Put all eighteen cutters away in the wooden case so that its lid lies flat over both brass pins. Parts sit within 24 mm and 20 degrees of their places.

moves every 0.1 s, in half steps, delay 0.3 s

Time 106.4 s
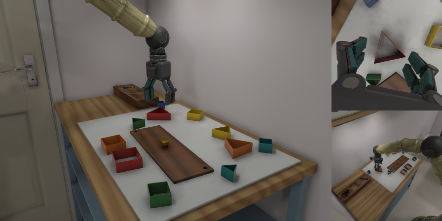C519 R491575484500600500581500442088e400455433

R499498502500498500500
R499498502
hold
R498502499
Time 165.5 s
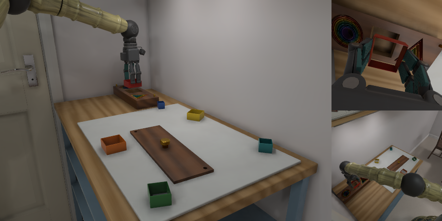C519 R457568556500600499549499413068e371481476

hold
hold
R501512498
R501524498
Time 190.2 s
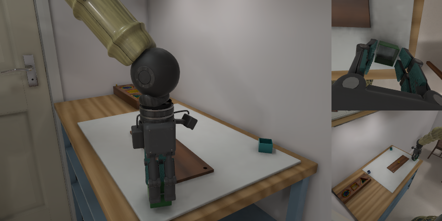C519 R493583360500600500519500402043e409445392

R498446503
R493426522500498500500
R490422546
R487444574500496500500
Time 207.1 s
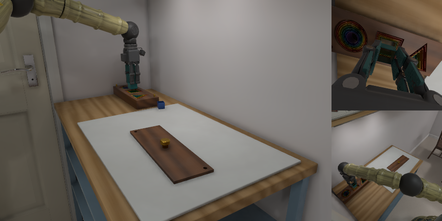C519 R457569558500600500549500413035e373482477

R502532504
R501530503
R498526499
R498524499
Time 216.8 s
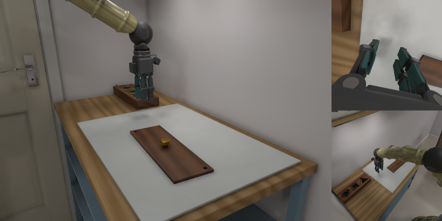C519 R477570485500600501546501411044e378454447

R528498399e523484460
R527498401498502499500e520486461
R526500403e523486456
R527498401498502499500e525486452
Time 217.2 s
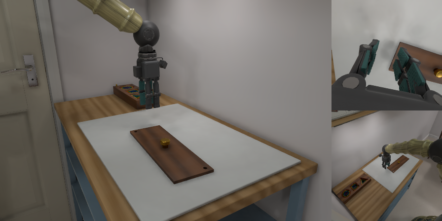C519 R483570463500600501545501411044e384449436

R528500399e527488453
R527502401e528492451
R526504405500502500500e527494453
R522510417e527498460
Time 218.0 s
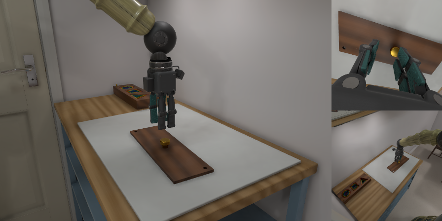C519 R495572421500600501543501410044e396444414

Re501502503
hold
hold
hold
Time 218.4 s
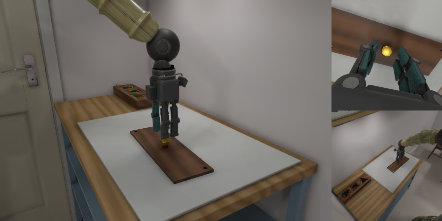C519 R496576417500600501543501410044e400445412

hold
R498518499
R498536499
R500540500
R500532500
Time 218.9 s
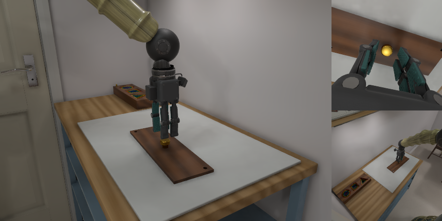C519 R496576417500600500543500410044e400445412

R497518501
hold
hold
R500498500
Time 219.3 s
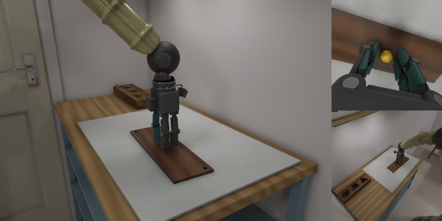C519 R496585416500600500543500410044e404447412

R500498500500500500478
hold
hold
hold
R500494500
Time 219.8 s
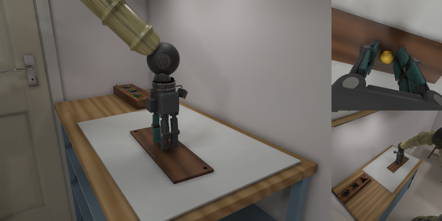C519 R496585416500600500543500410038e405448412

R499472502500500500493
R497444505500500500504
R490424524
R484420549
R478444576498498499500
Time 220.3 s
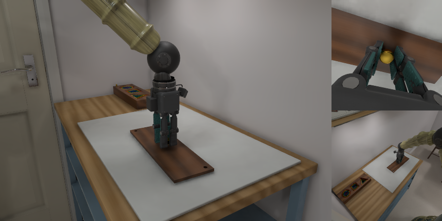C519 R496583417500600500543501410028e404447412

R475472593
R472492601
R471496602502498501500e473512554
R471496602
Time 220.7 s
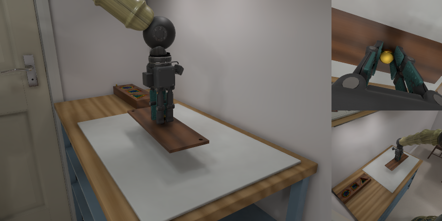C519 R493568427500600500543500410028e393443416

R471498602
R471498602500498500500
R471498602
R471498602
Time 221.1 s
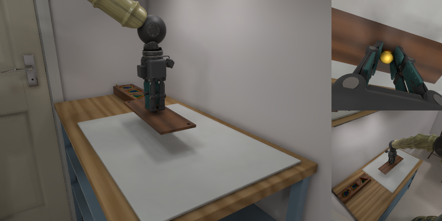C519 R487567449500600500544500410028e386445428

R471498602503498499500
R472498601e477522547
R471498600500498500500
R471498602
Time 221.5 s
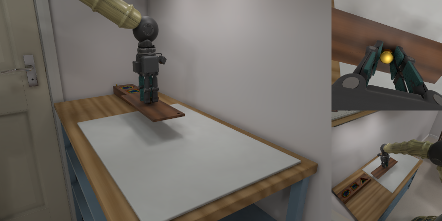C519 R481567472500600499545499411028e381450440

R472498601
R472496601503498499500
R471498600
R471498602
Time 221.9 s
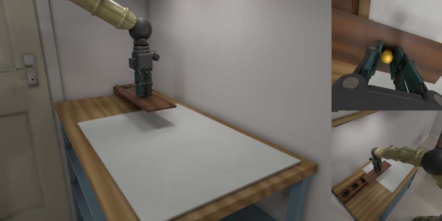C519 R475567494500600499546499411028e376455451

R471498602500498500500e488540545
R472498601e491542544
R471498600e493540541
R471498600502498501500e499542539
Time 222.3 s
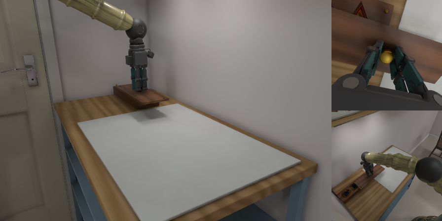C519 R468567517500600500546500411028e373462460

R473500599
R475504588
R480508573
R486512548
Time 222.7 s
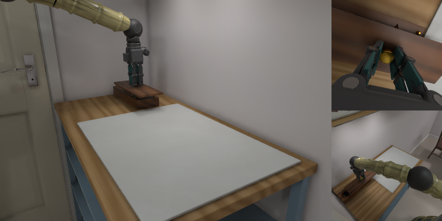C519 R462567539500600499548499412028e371472469

R493514526
R498508511
R499500502
hold
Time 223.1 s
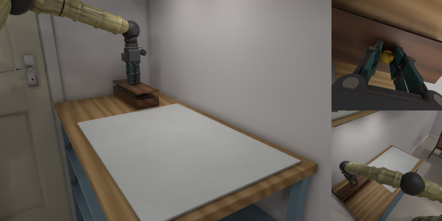C519 R458569556500600499548499412028e373481476

hold
hold
R500500500501498498500
R500504500
R500506500
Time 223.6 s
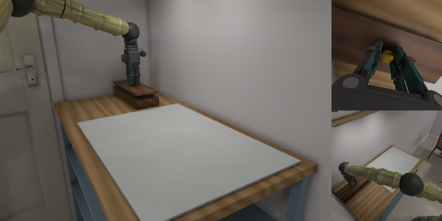C519 R457570557500600500548500412028e373482476

R500508500
R500508500
R498506499
R498506499
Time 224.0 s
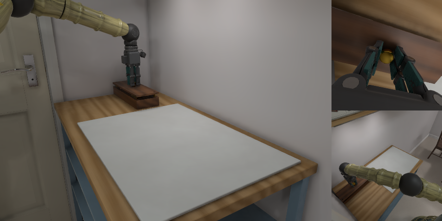C519 R458572557500600500549500413028e373482477

R500508500
R500508500
R500508500
hold
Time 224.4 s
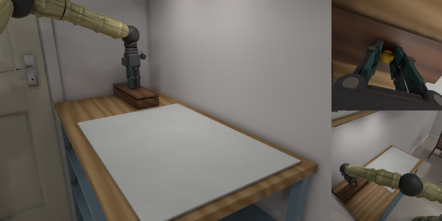C519 R458574557500600500549500413028e373483477

R498502499
hold
hold
R500498500
hold
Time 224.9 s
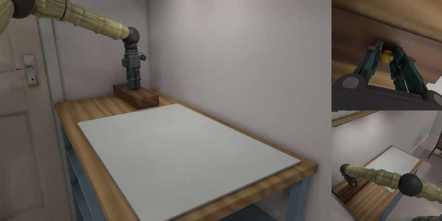C519 R458575557500600500549500413028e373483477

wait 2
R500500500500500500540
R500500500500500500540
R500500500500500500540
R498498499500500500540
R498498499500500500540
R500498500500500500530
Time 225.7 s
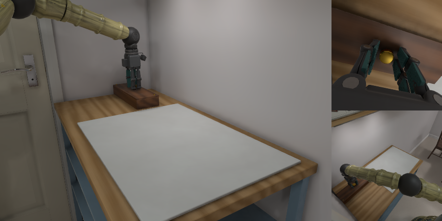C519 R458575557500600500549500413054e374483477

R500500500
hold
R497490501
R497468501
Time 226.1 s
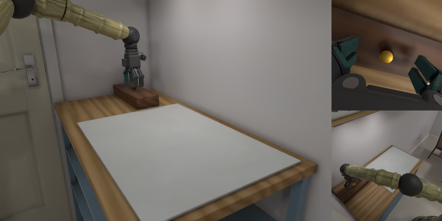C519 R458575557500600500549500413112e374483477

R498440496
R497416489
R497406475
R496408457
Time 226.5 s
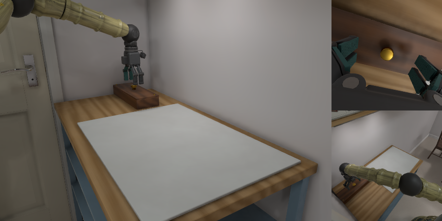C519 R457571557500600500549500413112e373482477

R496416443e473448464
R497426441
R494442449
R496458462
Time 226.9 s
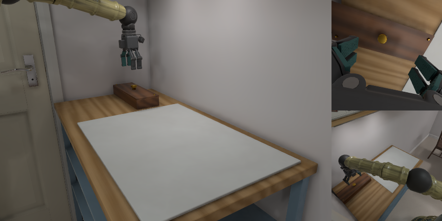C519 R457551550501600501549501413112e370472470

R499474476
R499488490
hold
hold
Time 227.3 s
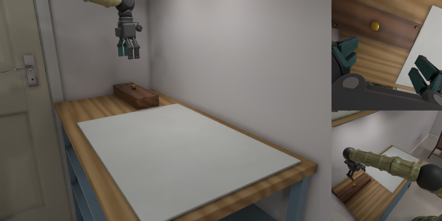C519 R456539540500600501549501413112e365463463

hold
hold
hold
hold
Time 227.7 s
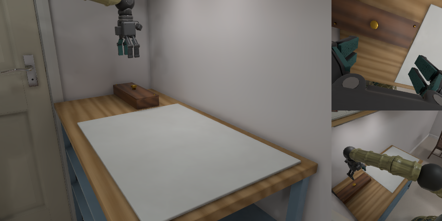C519 R456539539500600501549500413112e365462462

hold
hold
hold
hold
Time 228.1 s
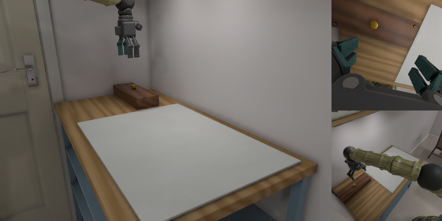C519 R456539539500600500549500413112e365462462

done
